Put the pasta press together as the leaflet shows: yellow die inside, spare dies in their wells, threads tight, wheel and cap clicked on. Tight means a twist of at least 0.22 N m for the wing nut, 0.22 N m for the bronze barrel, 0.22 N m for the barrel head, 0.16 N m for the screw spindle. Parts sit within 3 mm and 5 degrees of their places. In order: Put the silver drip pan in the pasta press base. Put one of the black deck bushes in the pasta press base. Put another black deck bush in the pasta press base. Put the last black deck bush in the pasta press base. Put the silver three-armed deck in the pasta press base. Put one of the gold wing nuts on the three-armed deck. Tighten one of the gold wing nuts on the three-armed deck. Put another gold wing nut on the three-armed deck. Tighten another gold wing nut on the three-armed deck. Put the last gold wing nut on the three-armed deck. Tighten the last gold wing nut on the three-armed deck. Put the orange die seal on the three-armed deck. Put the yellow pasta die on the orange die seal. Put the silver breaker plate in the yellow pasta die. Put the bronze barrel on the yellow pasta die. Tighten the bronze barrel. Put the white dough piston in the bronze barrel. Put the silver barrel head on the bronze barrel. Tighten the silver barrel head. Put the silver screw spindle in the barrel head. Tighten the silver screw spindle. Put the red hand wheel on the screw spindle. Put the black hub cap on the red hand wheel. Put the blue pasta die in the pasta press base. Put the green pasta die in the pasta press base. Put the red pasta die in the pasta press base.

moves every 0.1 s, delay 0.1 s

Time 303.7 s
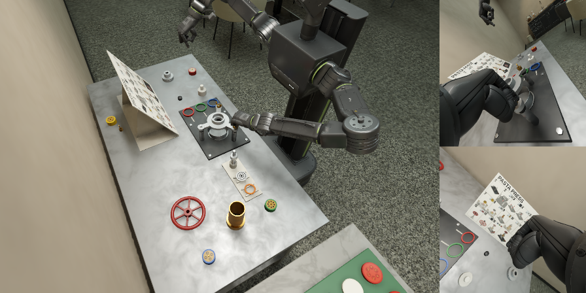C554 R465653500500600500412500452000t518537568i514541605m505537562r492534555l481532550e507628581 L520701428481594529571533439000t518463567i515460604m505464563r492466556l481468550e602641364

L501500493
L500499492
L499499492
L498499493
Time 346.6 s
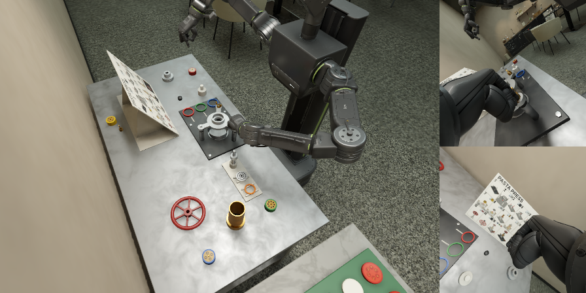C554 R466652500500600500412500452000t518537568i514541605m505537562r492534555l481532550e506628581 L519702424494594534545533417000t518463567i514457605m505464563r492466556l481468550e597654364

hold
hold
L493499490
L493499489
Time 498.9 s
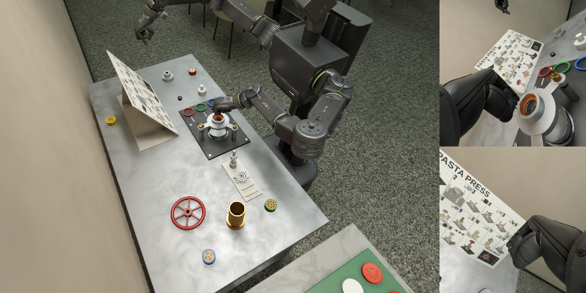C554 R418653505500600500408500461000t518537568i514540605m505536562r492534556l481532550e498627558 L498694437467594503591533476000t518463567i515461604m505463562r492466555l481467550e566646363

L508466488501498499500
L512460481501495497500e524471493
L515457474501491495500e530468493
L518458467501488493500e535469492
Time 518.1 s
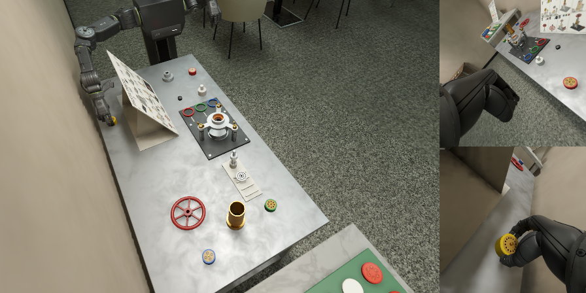C554 R366725457501600501538500408041t513513605i520567605m505566605r492534555l482533549e330672547 L489672578500600499468501595000t518463567i515461604m505463562r492466555l481467550e520640666

Rt501518496i499489498m500489497r500500498l500500498
Rr500500498
Rr500500498l500500498
Ri499490499r500500498l501500498
hold
Rt502518496r500500498l500500498
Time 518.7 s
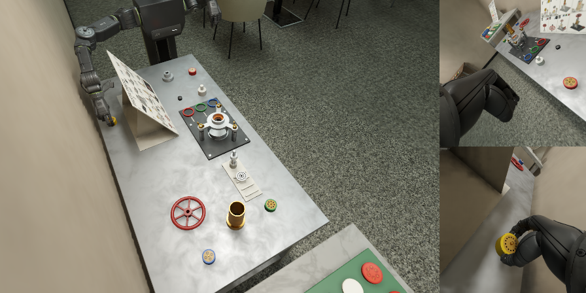C554 R366725457501600501538500408040t513514604i520567605m505566605r492534551l483533546e330672547 L489672578500600499468501595000t518463567i515461604m505463562r492466555l481467550e520640666

hold
hold
R499491502r500501498l500501499
R499483503
R499471503499500500500
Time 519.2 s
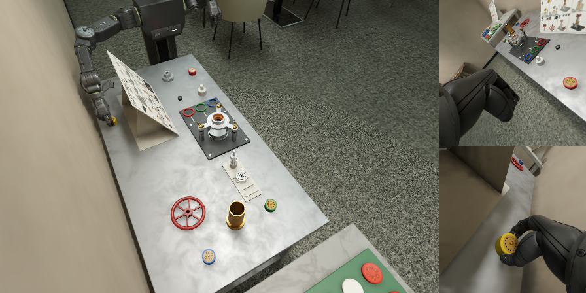C554 R366725457501600501538500408040t513514604i520567605m505566605r492534549l482533544e330671547 L489672578500600499468501595000t518463567i515461604m505463562r492466555l481467550e520640666

R500464502
R500457501r499501499l500501499e503483502
R501454501e505481501
R501452503500500501500
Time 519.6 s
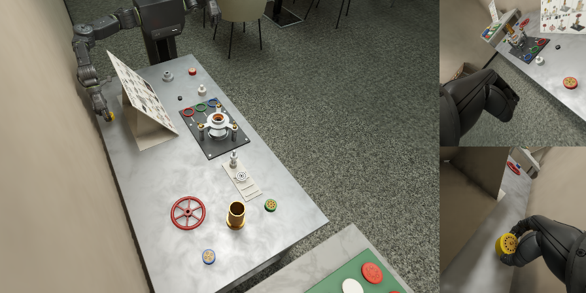C554 R366715457501600500538499408040t513514604i520567605m505566605r492535548l482534543e329668548 L489672578500600499468501595000t518463567i515461604m505463562r492466555l481467550e520640666

R502451504500499501500
R502451504
R502451503
R502451502
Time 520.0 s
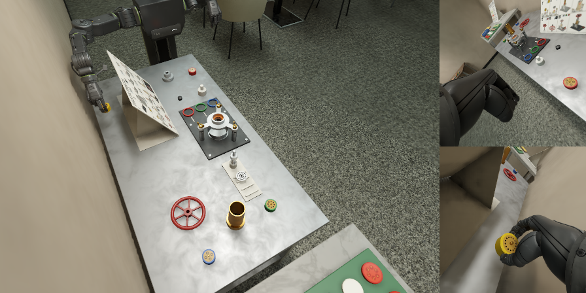C554 R366701457501600500539500408040t513514604i520567605m505566605r491535547l482535543e330662548 L489672578500600499468501595000t518463567i515461604m505463562r492466555l481467550e521639666

R502452502
R501455503500499500500
R501461503
R500468503
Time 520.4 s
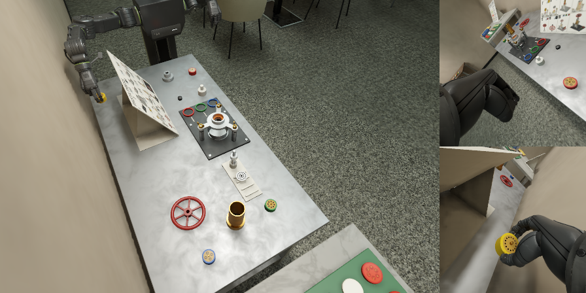C554 R367686458501600500539500408039t513514604i520567605m505566605r491535547l482535543e334657548 L489672578500600499468501595000t518463567i515461604m505463562r492466555l481467550e521639666

R501476502e513488500
R501485502e510492500
hold
hold
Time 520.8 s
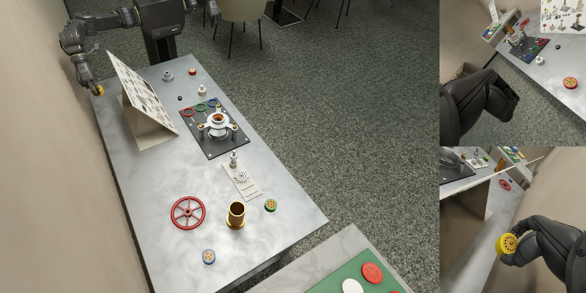C554 R367678458501600500540500408039t513514604i520567605m505566605r491535547l482535543e337654548 L489672578500600499468501595000t518463567i515461604m505463562r492466555l481467550e521639666

R500498501
hold
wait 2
R500497502 L500498501
R500491502e501493500 L500492501e500493499
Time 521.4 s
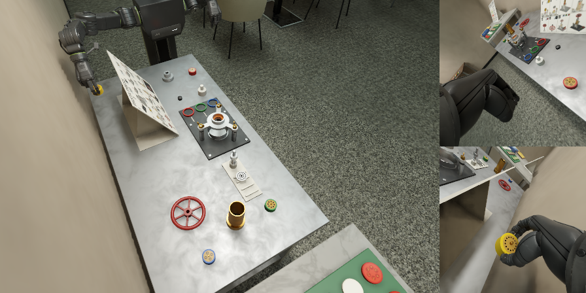C554 R367677458501600500540500408039t513514604i520567605m505566605r491535547l482535543e338653548 L489672578500600499468501595000t518463567i515461604m505463562r492466555l481467550e521639666

R500483502t500518496m500491498r500501500e501484500 L500484501e500484499
R500473502e502476499 L500474502e500476499
R500466502e505471499 L500467502e500471499
R500464502e505470499 L500465502e500470499
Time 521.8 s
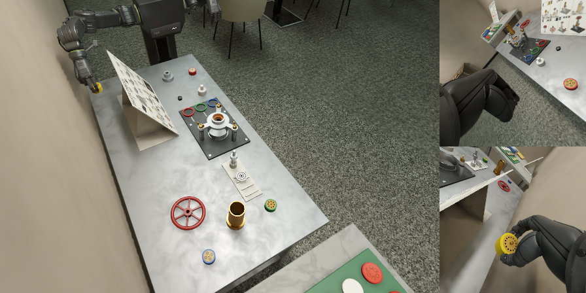C554 R367673458501600500540500408039t513514604i520567605m505566605r491536547l482535543e338649548 L489668578500600499468501595000t518463567i515461604m505463562r492466555l481467550e520636666

R500467501e504470499 L500467501e500470498
R500469501e502470499 L500469501e500470499
R500469501e502470499 L500470501e500470499
R500469502e502470500 L500470501e500470499
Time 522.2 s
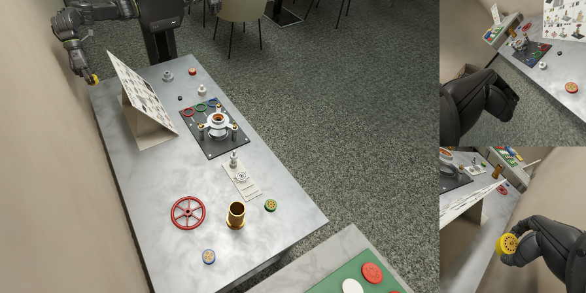C554 R367661458501600500540500408039t513514604i520567605m505566605r491536547l482535543e339637548 L489656578500600499468501595000t518463567i515461604m505463562r492466555l481467550e520624666

R500469502e502471499 L501470501e500471499
R500473502e500472500 L501474501e501472499
R500480502e498478500 L500481501e501477499
L500490502
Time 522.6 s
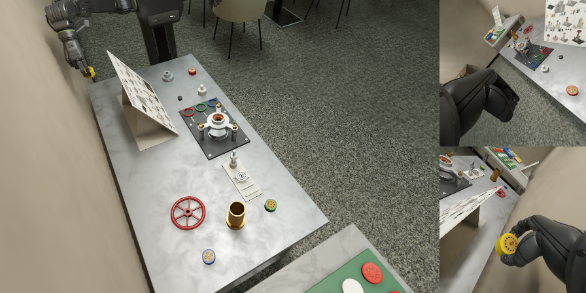C554 R367653458501600500540500408039t513514604i520567605m505566605r491536547l482535543e339630548 L490648578500600499468501595000t518463567i515461604m505463562r492466555l481467550e520617666

hold
hold
hold
hold
B499505498
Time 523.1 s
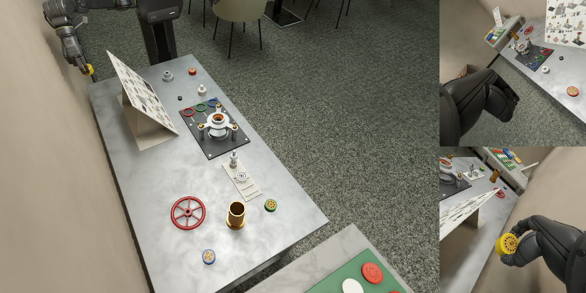C554 R367651458501600500540500408039t513514604i520567605m505566605r491536547l482535543e338627548 L490645578500600499468501595000t518463567i515461604m505463562r492466555l481467550e521613666

B496515495
B493528490
R504495505 B491540487
B489550484
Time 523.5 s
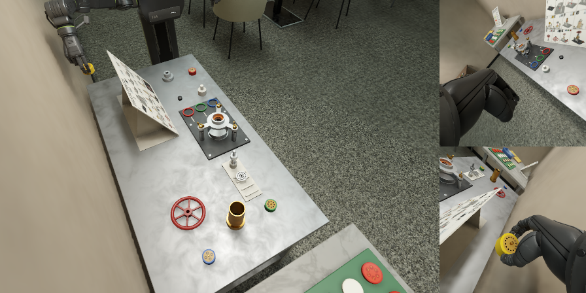C554 R367651462501600501539500408039t513514604i520567605m505566605r491536547l482535543e340627553 L492645580500600499469501595000t518463567i515461604m505463562r492466555l481467550e525614668

B487558481
B486563478
Rt502518496 B485566478
B485566478
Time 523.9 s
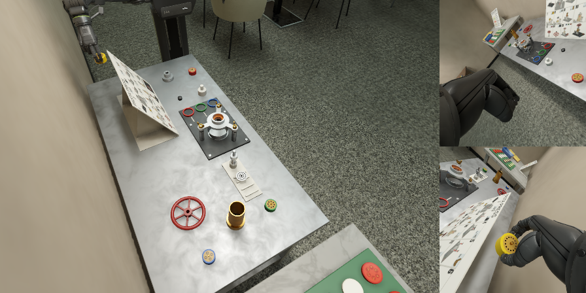C554 R376650479501600500534500406039t513514604i520567605m505566605r491536547l482535543e353627571 L507645591500600499474501597000t518463567i515461604m505463562r492466555l481467550e543614676

B485564479
B487560480
B488553482
B490544485
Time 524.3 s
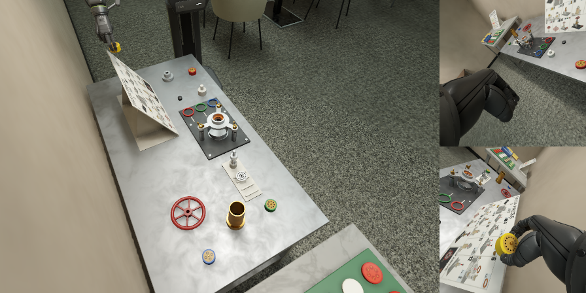C554 R388650501500600500527500404039t513514604i520567605m505566605r491536547l482535543e372627595 L525645604499600499481501598000t518463567i515461604m505463562r492466555l481467550e569613686

B492532489
B495520493
B499509496
B504506494
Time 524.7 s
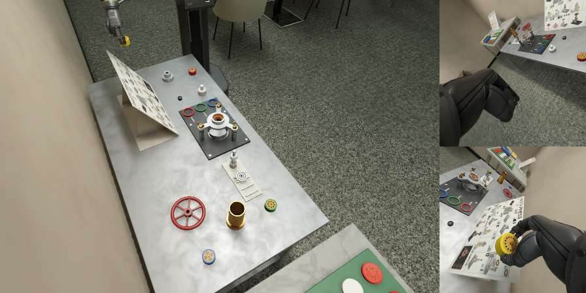C554 R393650509500600500525500403039t513514604i520567605m505566605r491536547l482535543e378627602 L533645608499600499484501599000t518463567i515461604m505463562r492466555l481467550e577613689

B510509486
L501500500 B518517476
B525525466
B532531458
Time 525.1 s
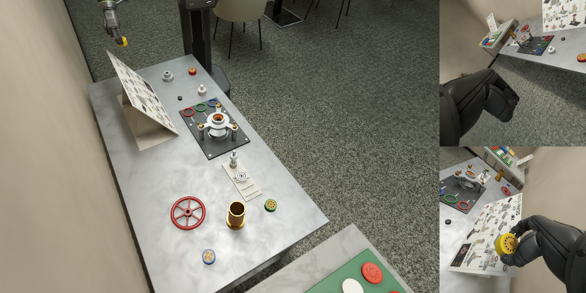C554 R388651509501600500520500402039t513515604i520567605m505566605r491536547l482535543e381627603 L533645601500600499488501599000t518463567i515461604m505463562r492466555l481467550e585613677

B537536450
B543540443
B547544437
B551547433
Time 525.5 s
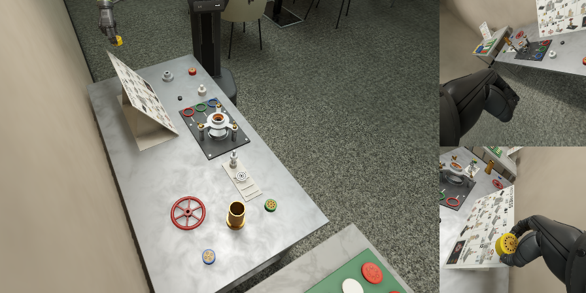C554 R382651510501600500507500400039t513515604i520567605m505566605r491536547l482535543e385627604 L538645583499600499501501600000t518463567i515461604m505463562r492466555l481467550e596613655

B553549430
B554549429
B553549429
B552548431
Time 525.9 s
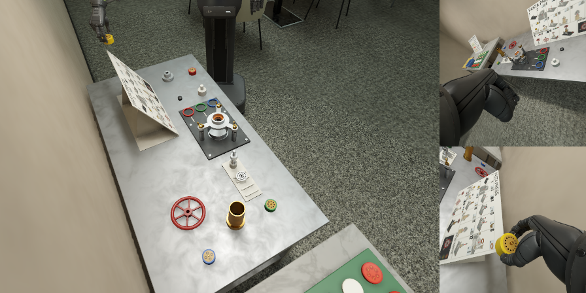C554 R372650514500600500488500401039t513515604i520567605m505566605r491536547l482535543e393627606 L539645555499600499521501598000t518463567i515461604m505463562r492466555l481467550e610613614

B550546434
B546542439
B541538445
B536534452
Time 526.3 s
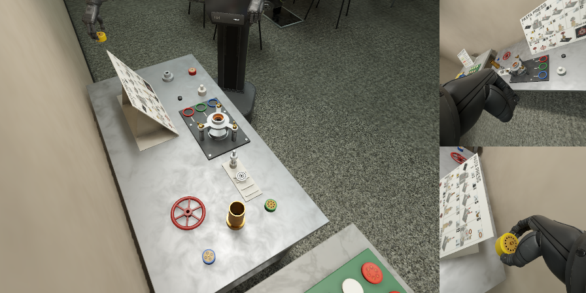C554 R362650519500600500467500405039t513515604i520567605m505566605r491536547l482535543e402627606 L533646525499600500541501591000t518463567i515461604m505463562r492466555l481467550e615613564

B530529460
B523523469
B515515479
B508508489
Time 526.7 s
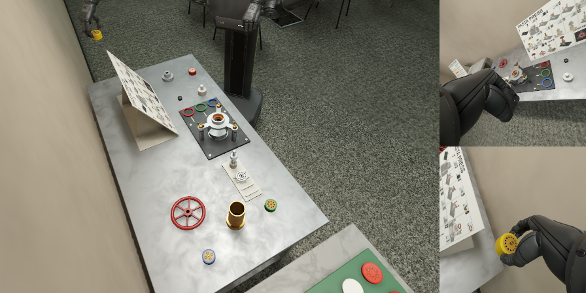C554 R357650523500600500458500409039t513515604i520567605m505566605r491536547l482535543e405627605 L529646511499600500549501587000t518463567i515461604m505463562r492466555l481467550e614613546

B503504495
B502507496
B505513492
B508520486
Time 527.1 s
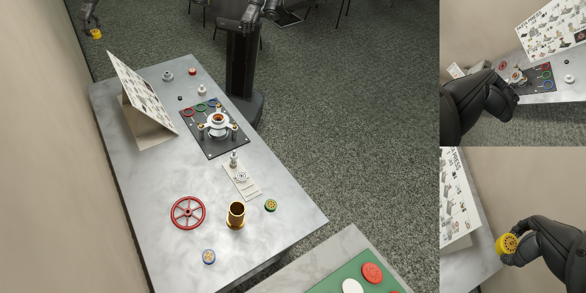C554 R356651525501600499456500410039t513515604i520567605m505566605r491536547l482535543e408627604 L527645509499600499552501586000t518463567i515461604m505463562r492466555l481467550e615613539

B511527481
B514534477
B517540473
B519546469
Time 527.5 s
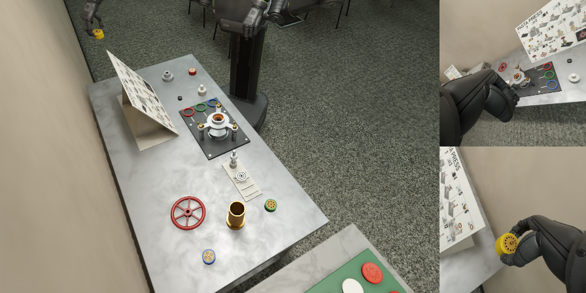C554 R360651525501600500451500413039t513515604i520567605m505566605r491536547l482535543e414627602 L529645500499600500556501583000t518463567i515461604m505463562r492466555l481467550e618613529

B521551465
B524555462
B526559460
B528563457
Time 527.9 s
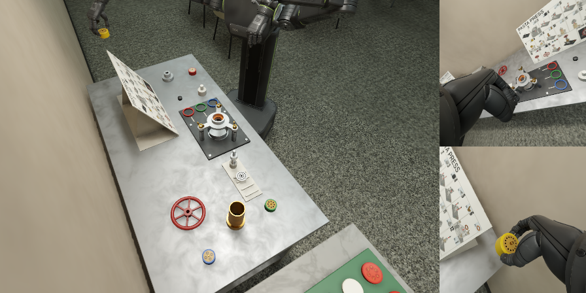C554 R366650526500600499443500418039t513515604i520567605m505566605r491536547l482535543e427627598 L533645486499600500564501577000t518463567i515461604m505463562r492466555l481467550e624613505

B529566455
B530568453
B530569453
B531570452
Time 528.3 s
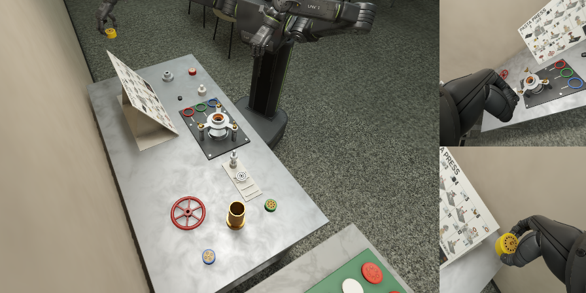C554 R375651526500600499433500426039t513515604i520567605m505566605r491536547l482535543e444627590 L535645465499600500573501569000t518463567i515461604m505463562r492466555l481467550e627613473

B531570452
B531570452
B530568453
B529566454
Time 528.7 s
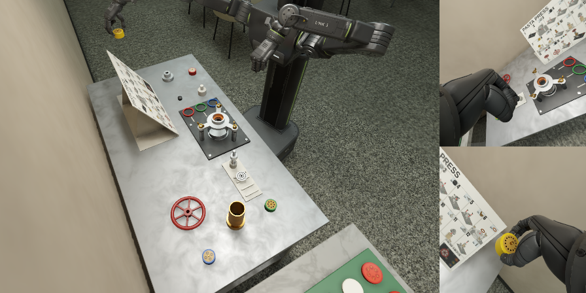C554 R384650525500600499424500435039t513515604i520567605m505566605r491536547l482535543e462627579 L534645442499600500582501558000t518463567i515461604m505463562r492466555l481467550e627613438

B528563456
B526560459
B524556462
B522552465
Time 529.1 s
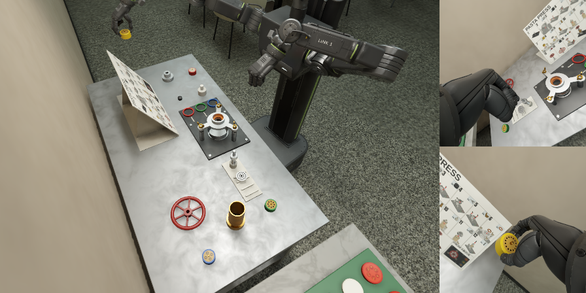C554 R392650524500600500416500446039t513515604i520567605m505566605r491536547l482535543e476627567 L531645422499600500588501547000t518463567i515461604m505463562r492466555l481467550e622613406

B520547468
B517542471
Rt500518496 B515535475
B512529480
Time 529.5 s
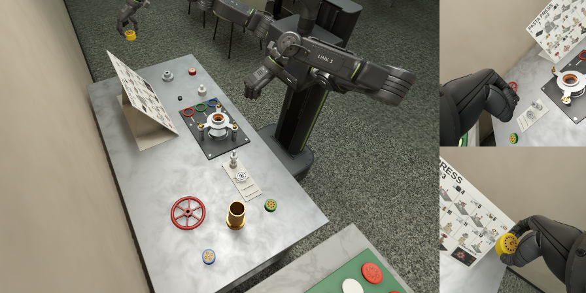C554 R398650521500600500411500454039t513515604i520567605m505566605r491536547l482535543e486627557 L526645407499600501592501539000t518463567i515461604m505463562r492466555l481467550e616613383

B509522485
B506516490
B504509494
hold
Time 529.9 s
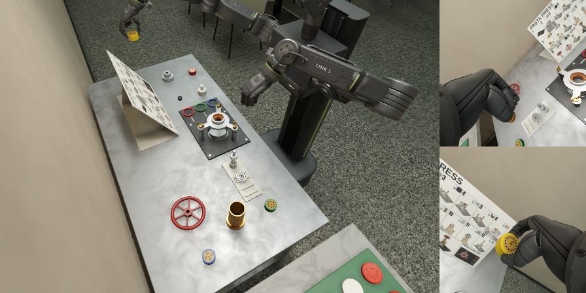C554 R401650520500600500409500458039t513515604i520567605m505566605r491536547l482535543e490627552 L524645400499600501594501534000t518463567i515461604m505463562r492466555l481467550e612613372

hold
hold
hold
hold
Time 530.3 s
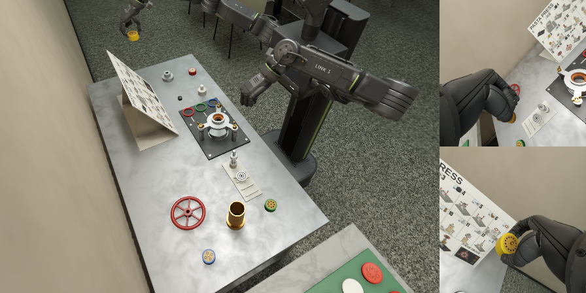C554 R401651521500600499409500458039t513515604i520567605m505566605r491536547l482535543e490627551 L523645400499600500594501534000t518463567i515461604m505463562r492466555l481467550e611613371

hold
hold
hold
R508500493500499500500
R515502485500498500500
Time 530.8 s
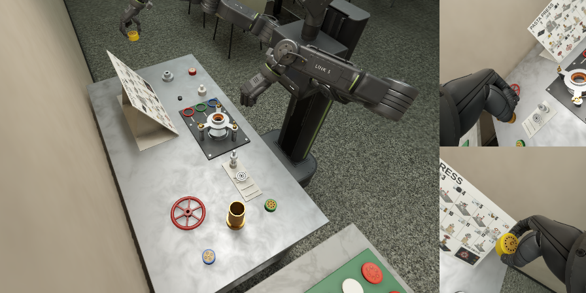C554 R401651521500600499409500458039t513515604i520567605m505566605r491536547l482535543e490627551 L523645400499600500594501534000t518463567i515461604m505463562r492466555l481467550e611613371

R524505476500497500500
R531508470500496500500
R536510465500495500500
R540511461500494500500e508499516
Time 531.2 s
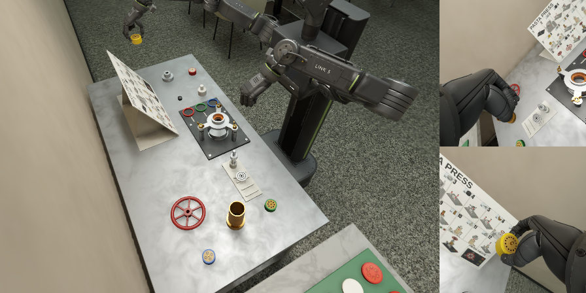C554 R408653513500600500410500455039t513515604i520567605m505566605r491536547l482535543e493627558 L523645400499600500594501534000t518463567i515461604m505463562r492466555l481467550e611613371

R542511460499494500500e507498512
R543511459499494500500e506497509
R543511458499494499500t502518496e503497504
R543511457500494499500e501496500
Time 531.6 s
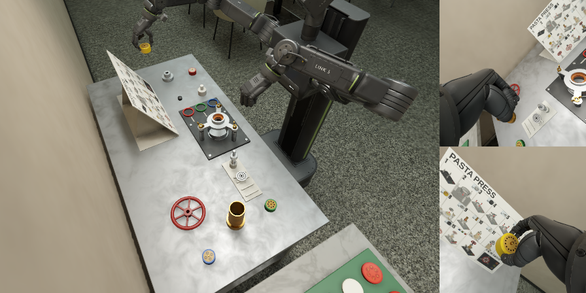C554 R418656502499600500413499451039t513515604i520567605m505566605r491536547l482535543e495627561 L523645400499600500594501534000t518463567i515461604m505463562r492466555l481467550e611614371

R543511457500494499500e500495496
R543510457500494499500e499494494
R543510457499494500500e498494491
R543510457499493500500e497493488
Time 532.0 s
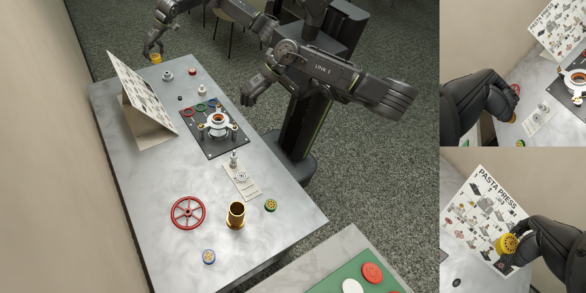C554 R433660487500600500417500445039t513515604i520567605m505566605r491536547l482535543e495624561 L523645400499600500594501534000t518463567i515461604m505463562r492466555l481467550e611613371

R543512459499493500500e497494486
R543513460500493499500e496493485
R544514462500493499500e496494484
R546515465500493499500e496494484
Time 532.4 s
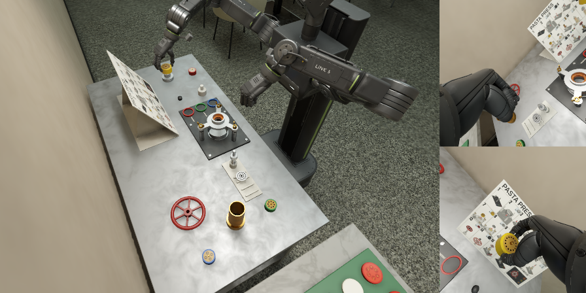C554 R444664475500600500420499439039t513515604i520567605m505566605r491536547l482535543e495623558 L523645400499600500594501534000t518463567i515461604m505463562r492466555l481467550e611613371

R548516468500492500500e497495486
R550516470499492500500e498495486
R551516471499491500500e497494484
R552517471499491499500e497494481
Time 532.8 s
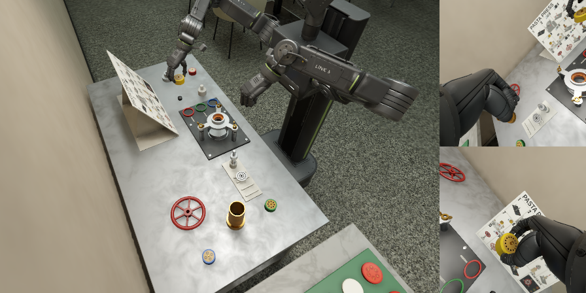C554 R458669464500600500425500433039t513515604i520567605m505566605r491536547l482535543e494621553 L523645400499600500594501534000t518463567i515461604m505463562r492466555l481467550e611613371

R552517471500491499500e496493477
R551518471500491499500e496494474
R550517472500491500500e496494471
R549517473500491500500e496495469
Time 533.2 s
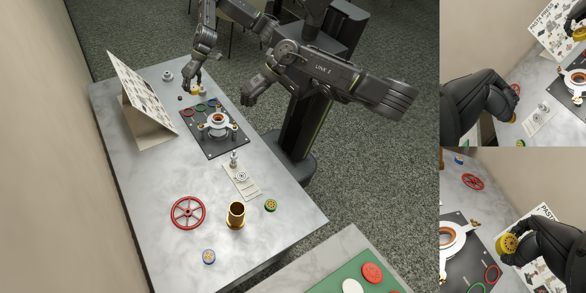C554 R474674454500600500432500427039t513515604i520567605m505566605r491536547l482535543e493619546 L523645400499600500594501534000t518463567i515461604m505463562r492466555l481467550e611613371

R548519474500491500500e496497468
R547522475500491499500e496499466
R540526478499491499500e495504468
R532527482499491499500
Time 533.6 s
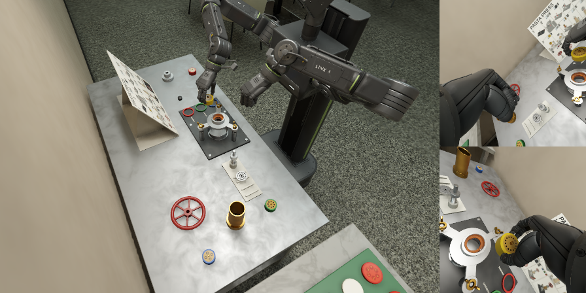C554 R491682444500600500441500420039t513515604i520567605m505566605r491536547l482535543e491617534 L523645400499600500594501534000t518463567i515461604m505463562r492466555l481467550e611613371

R522526487499493500500
R515522491500494500500
R508514495
hold
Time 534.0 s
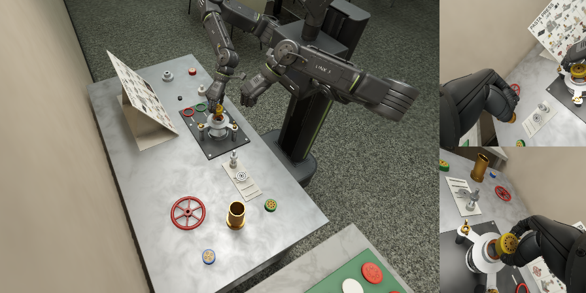C554 R497689440500600500447500416039t513515604i520567605m505566605r491536547l482535543e490619528 L523645400499600500594501534000t518463567i515461604m505463562r492466555l481467550e611613371

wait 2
R501499501
hold
R501501501
R501503501
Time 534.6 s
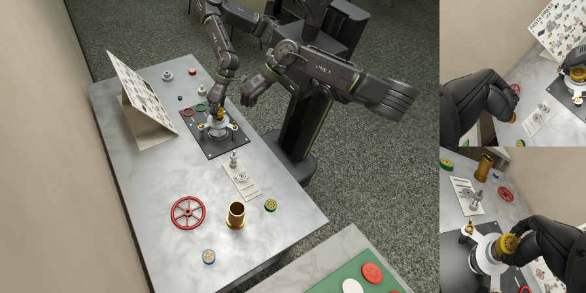C554 R498691439500600500448500415039t513515604i520567605m505566605r491536547l482535543e489621527 L523645400499600500594501534000t518463567i515461604m505463562r492466555l481467550e611613371

R500505501
R500506502
R500507502
R500508502
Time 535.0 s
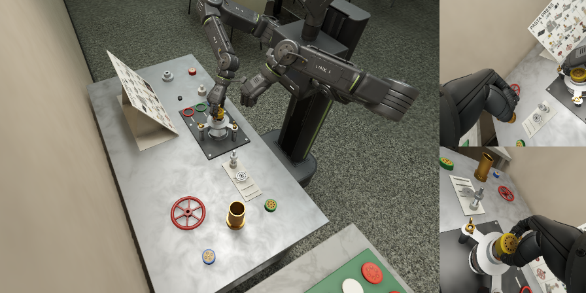C554 R498692439500600500448500415039t513515604i520567605m505566605r491536547l482535543e489621527 L523645400499600500594501534000t518463567i515461604m505463562r492466555l481467550e611613371

R500508501
R500507500
R501505500
R501504500
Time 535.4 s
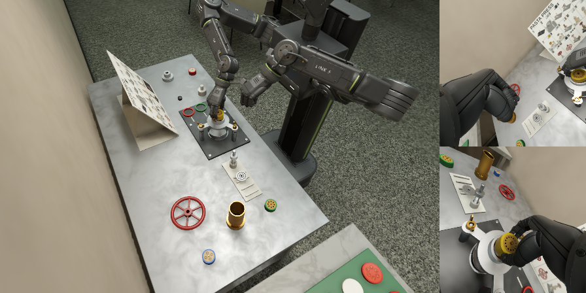C554 R498695439500600500448500415039t513515604i520567605m505566605r491536547l482535543e488623526 L523645400499600500594501534000t518463567i515461604m505463562r492466555l481467550e611613371

R501503500
hold
R501502501
R501502501
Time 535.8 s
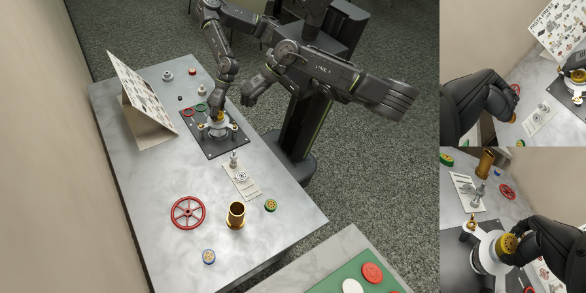C554 R498696439500600500448500415039t513515604i520566605m505566605r491536547l482535543e488624526 L523645400499600500594501534000t518463567i515461604m505463562r492466555l481467550e611613371

R500503501
R501499500
R501498500
R501498500
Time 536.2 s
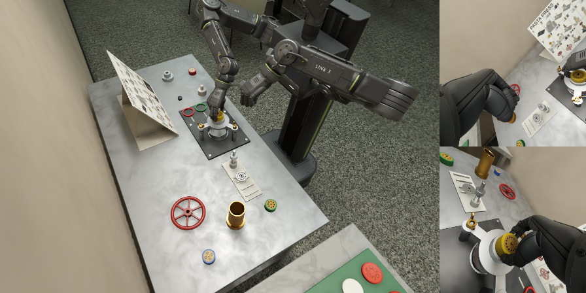C554 R498697439500600500448500415039t513515604i520566605m505566605r491536547l482535543e487624526 L523645400499600500594501534000t518463567i515461604m505463562r492466555l481467550e611613371

hold
hold
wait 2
R500499502
hold
